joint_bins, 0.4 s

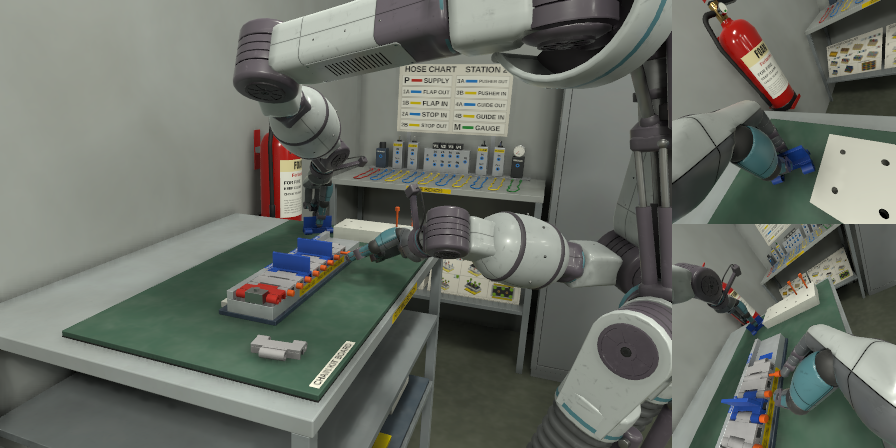R joints 18 11 -67 114 -47 -85 154, 474 157 63, 72 55 -42, 50 -83 -24, 12, tips 21 35 153, 23 81 155, 9 54 93. L joints 92 25 -111 80 44 -42 70, 823 26 53, 4 -1 -100, -98 21 -4, 0, tips 21 -47 154, 25 -70 156, 8 -54 93. Torso joints 551. Base. Camera -385 861 424, 78 -58 -25, -59 -80 2

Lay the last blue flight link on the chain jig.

133 123 130 121 131 130 127 26 128 128 128 128 128 128 128 128 128 130 129 128 129 130 127 127 1 129 122 125 129 133 125 128 128 125 128 128 128 128
